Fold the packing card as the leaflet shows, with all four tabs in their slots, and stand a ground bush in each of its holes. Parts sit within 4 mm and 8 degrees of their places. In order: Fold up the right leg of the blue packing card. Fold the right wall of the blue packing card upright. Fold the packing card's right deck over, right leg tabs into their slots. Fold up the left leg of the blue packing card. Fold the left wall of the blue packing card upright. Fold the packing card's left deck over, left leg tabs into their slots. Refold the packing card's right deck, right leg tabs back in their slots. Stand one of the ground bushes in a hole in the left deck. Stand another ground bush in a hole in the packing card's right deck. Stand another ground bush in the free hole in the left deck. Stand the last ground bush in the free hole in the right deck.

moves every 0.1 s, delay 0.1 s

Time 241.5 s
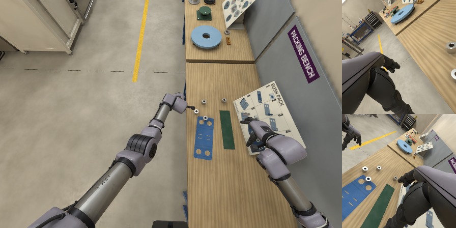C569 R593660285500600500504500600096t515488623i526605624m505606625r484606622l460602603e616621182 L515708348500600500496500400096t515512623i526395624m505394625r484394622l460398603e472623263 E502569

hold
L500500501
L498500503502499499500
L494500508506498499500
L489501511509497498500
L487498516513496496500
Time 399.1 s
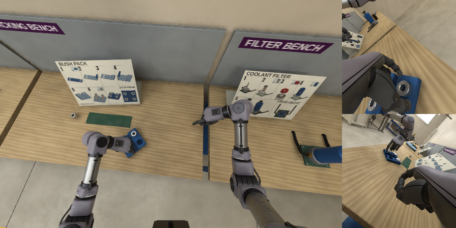C569 R548679305483598500402483500000t533578594i526610621m505540564r489537558l473536554e574649230 L438697270500600501401499511039t515490625i524417626m505456574r489460566l473462560e416648195 E500569

L477480512499488499500
L471490516500485499500
L469498517500483500500
L469501517500482500500
L468501518501482500500
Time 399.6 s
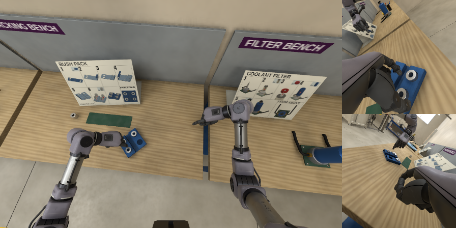C569 R548679305482598500402482500000t533578594i526610621m505540564r489537558l473536554e574649230 L426690276500600499401500488039t515490625i524417626m505456574r489460566l473462560e397639196 E500569

L467500518501482500500
L467500518501482500500
L468501518500482500500
L469502517500483500500
L468501518501483500500
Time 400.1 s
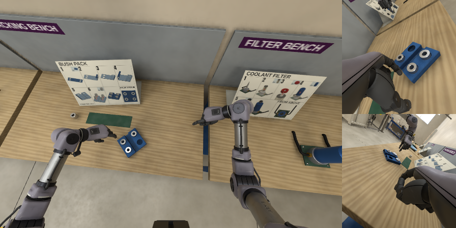C569 R548679305482598500402482500000t533578594i526610621m505540564r489537558l473536554e574649230 L409690286500600499410500456039t515490625i524417626m505456574r489460566l473462560e384628198 E500569

L467500518501482501500
L469500518500482501500
L469500518500482500500
L468500518501483500500
L467500517501482501500
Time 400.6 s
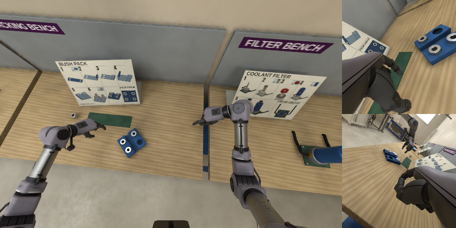C569 R548679305483598500402483500000t533578594i526610621m505540564r489537558l473536554e574649230 L392690295501600499430500429039t515490625i524417626m505456574r489460566l473462560e380624202 E500569

L468501517500482501500
L468501518500482500500
L469501518500483500500
L469501517500483501500
L469501517500482501500
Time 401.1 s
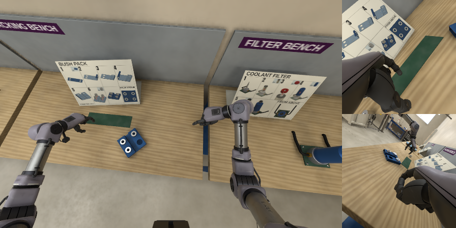C569 R548679305483598500402483500000t533578594i526610621m505540564r489537558l473536554e574649230 L374691305501600499456500410039t515490625i524417626m505456574r489460566l473462560e380624208 E500569

L468501517500482501500
L469500518500482501500
L469500518500482501500
L470501518500483501500
L469501518500483501500
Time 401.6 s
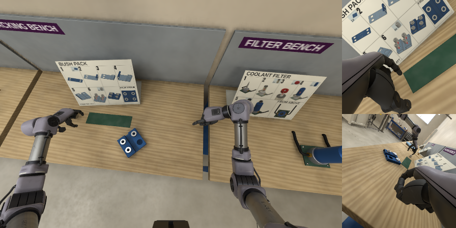C569 R548679305483598500402483500000t533578594i526610621m505540564r489537558l473536554e574649230 L357691314501600499488499401039t515490625i524417626m505456574r489460566l473462560e383627217 E500569

L469500518500482501500
L470503517500483501500
L472509516500484501500
L479510512500488501500
hold
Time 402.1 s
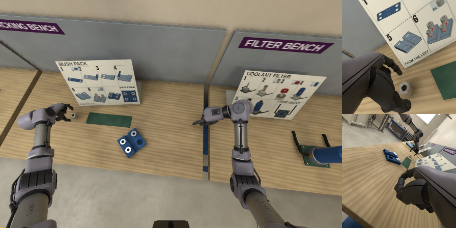C569 R548679305483598500402483500000t533578594i526610621m505540564r489537558l473536554e574649230 L340692323502600500520499402039t515490625i524417626m505456574r489460566l473462560e389626235 E500569

hold
hold
L500501501
hold
hold
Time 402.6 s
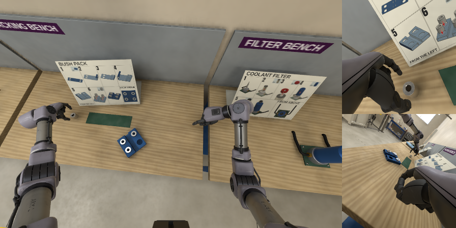C569 R548679305483598500402483500000t533578594i526610621m505540564r489537558l473536554e574649230 L338694325501600500524499403039t515490625i524417626m505456574r489460566l473462560e390625239 E500569

L502509499t500499500i499504500
L504517499t500496500i499507500
L503518500t500492500i499510500
L501514501t500490500i499511500
Lt500491500i499511500
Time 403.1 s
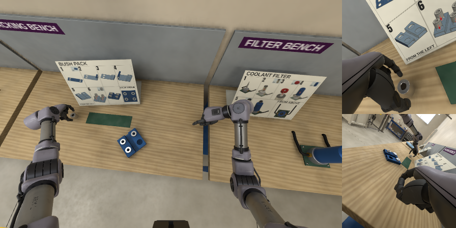C569 R548679305483598500402483500000t533578594i526610621m505540564r489537558l473536554e574649230 L339699324501600500524499403032t515487625i523424626m505456574r489460566l473462560e392625242 E500569

L500502500t500491500i499505500
Lt500490500i499505500
Lt501500499i500503499
L500498500t501494498i499512497m500500498r500500498l500500498
L500493500t502486495i499519493m500500497r500500497
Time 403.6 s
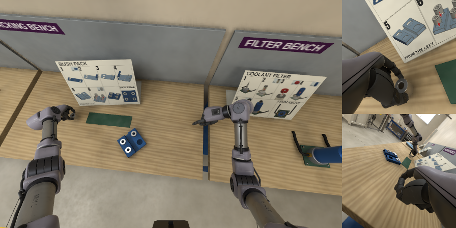C569 R548679305483598500402483500000t533578594i526610621m505540564r489537558l473536554e574649230 L339701325501600500524500403018t515477625i522432626m505456574r489460566l473462560e393625244 E500569

L502478499t502481495i499519493l500500497
L507466497500501500500t502478494i498520493m500500497r500500497
L523472491500504500500m500500497r500500497l500500498
L540485485500507500500m500500497l500500498
L549496482500508499500t505479495m500500497r500500497l500500498
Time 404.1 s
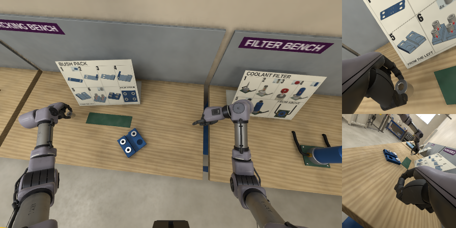C569 R548679305482598500402482500000t533578594i526610621m505540564r489537558l473536554e574649230 L343690323500600500522500402016t513477624i522435625m505456570r489460562l473462556e389628230 E500569

L550499482500509499500
L548499483500509499500m500500497r500499497l500499498
L547499483500509499500
L548500482500509498500m500500497r500499498l500499498
L548501481500509498500
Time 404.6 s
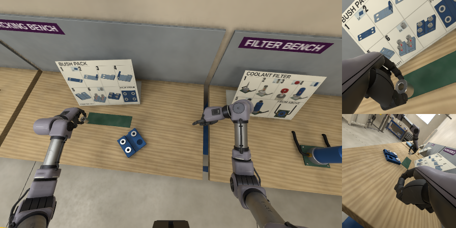C569 R548679305483598500402483500000t533578594i526610621m505540564r489537558l473536554e574649230 L369689313499600500506500400016t513477624i522435625m505456566r488459558l473461554e388633210 E500569

L548501482500509499500m500499498r500499499l500499498
L549500482500509499500
L549500482500509499500
L547499482500509500500
L547499482499508500500
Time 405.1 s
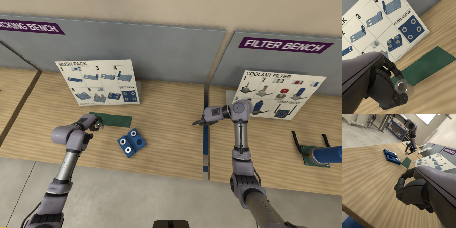C569 R548679305483598500402483500000t533578594i526610621m505540564r489537558l473536554e574649230 L396689303500600500490500401017t513477624i522435625m505455563r488458556l472460551e396638198 E500569

L548500482499508499500
L548500482500509499500
L547500481500509499500
L547500482499509499500
L549499482499509500500t505479495m500500499r500499499
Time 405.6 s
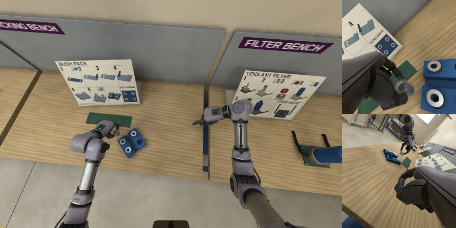C569 R548679305483598500402483500000t533578594i526610621m505540564r489537558l473536554e574649230 L421689293500600500475500403017t513477624i522435625m505455563r488458556l472460551e416647190 E500569

L548499483500509500500
L546500483500508499500
L542505484500507499500
L536510487500506500500
L521512492499504500500
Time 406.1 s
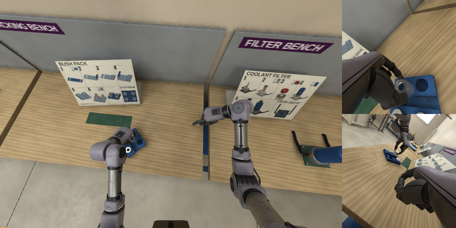C569 R548679305483598500402483500000t533578594i526610621m505540564r489537558l473536554e574649230 L446689284501600500460501408017t514477624i522435625m505455562r488457555l472460551e449651184 E500569

L507509497
L499505500
hold
hold
hold
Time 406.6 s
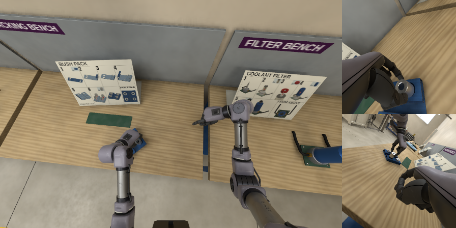C569 R548679305483598500402483500000t533578594i526610621m505540564r489537558l473536554e574649230 L452694282501600499457500410017t514477624i522435625m505455562r488457555l472460551e457650183 E500569

L500499501
L501499502
L501500503
L501502503
L500503501
